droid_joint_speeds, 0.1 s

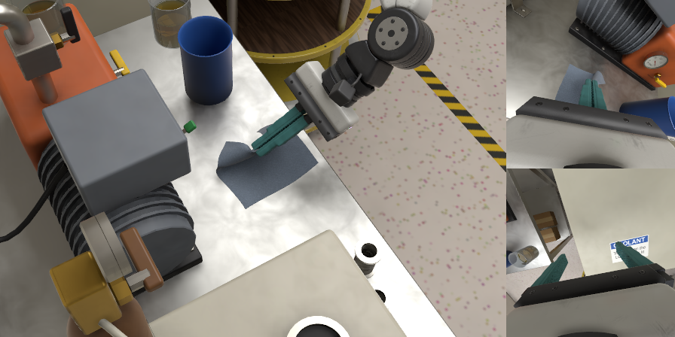R joints -34 21 1 93 -8 71 38, 504 97 260, 0 0 -100, 0 -100 0, 110. L joints 87 53 29 67 28 52 -74, 479 747 61, 73 -14 -67, 13 -93 34, 2. Camera 772 1207 890, -27 -45 -85, -87 49 1

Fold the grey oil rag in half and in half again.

[0.00, 0.00, 0.00, 0.00, 0.00, 0.00, 0.00, 0.00, 0.00, 0.00, 0.00, 0.00, 0.00, 0.00, 0.00, 1.00]
